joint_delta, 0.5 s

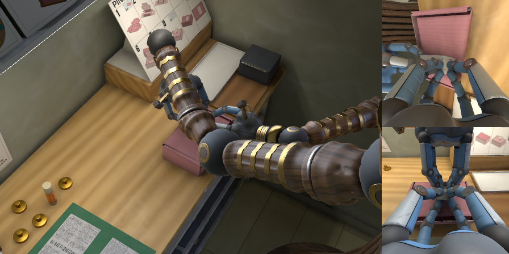R joints -83 -30 30 119 -50 -62 -151, 573 -92 902, 93 -1 -37, -27 -71 -65, 16, tips 0 -18 178, 17 0 178, 0 18 178, -19 0 179. L joints -11 46 -34 56 40 -114 -91, 634 -92 889, -42 0 -91, 63 72 -29, 18, tips 0 18 178, 20 0 179, 0 -20 179, -19 0 178. Torso joints 459. Base. Camera 171 737 1983, 32 -56 -77, -85 -53 4

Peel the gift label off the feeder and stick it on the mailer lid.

R507483470528489475507503t500499500i502500500m500503501r498499499 L500500500497500503498505t500504502i500500500m500500500r498501501 B500500500
